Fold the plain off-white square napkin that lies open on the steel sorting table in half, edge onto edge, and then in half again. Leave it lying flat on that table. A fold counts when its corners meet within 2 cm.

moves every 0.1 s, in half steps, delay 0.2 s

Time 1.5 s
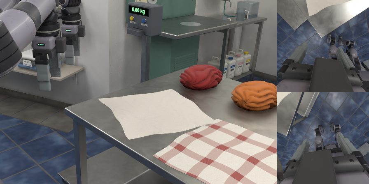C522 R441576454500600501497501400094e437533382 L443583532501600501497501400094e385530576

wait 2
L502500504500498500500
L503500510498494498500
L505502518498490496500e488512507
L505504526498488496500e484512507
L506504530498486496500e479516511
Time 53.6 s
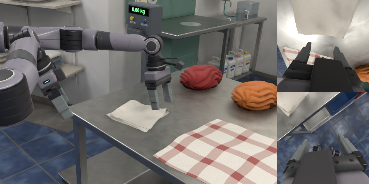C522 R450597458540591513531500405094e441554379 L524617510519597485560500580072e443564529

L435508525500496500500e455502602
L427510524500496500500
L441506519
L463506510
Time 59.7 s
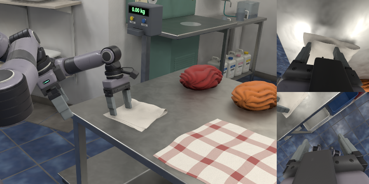C522 R450597457540591513531500405094e441554379 L487631524519597484565500576072e412602554

L508478496
L523456489
L549446475500496500500
L570456464500492500500
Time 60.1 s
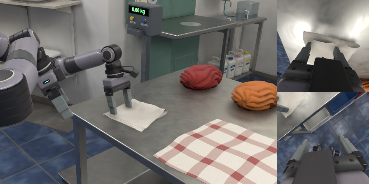C522 R450597458540591513531500405094e441554379 L488628523518597484565500576072e413602554

L587468454500492500500
L593484453500492500500
L593500451500492500500
L587512454500492498500
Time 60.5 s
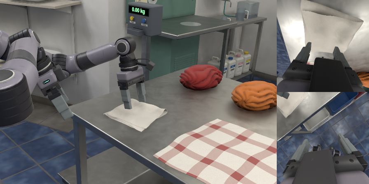C522 R450597458540591513531500405094e441554379 L505620514518597485561501579072e430593540

L568524466502492498500
L547530478502494498500
L525522489
hold
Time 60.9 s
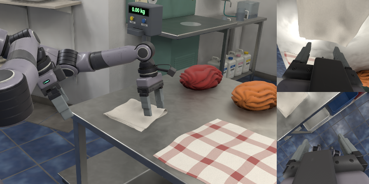C522 R450597457540591513531500405094e441554379 L519623507519597486557500582072e438586528

hold
hold
L499510490500504498512
L497518482502508498500
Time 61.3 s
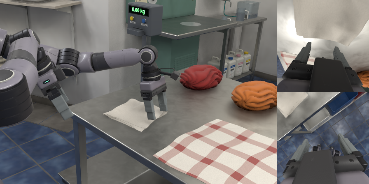C522 R450597457540591513531500405094e441554379 L521625506520597487557500582072e440585525

L497524484
L500522494502502498500
L500518500
L500512500
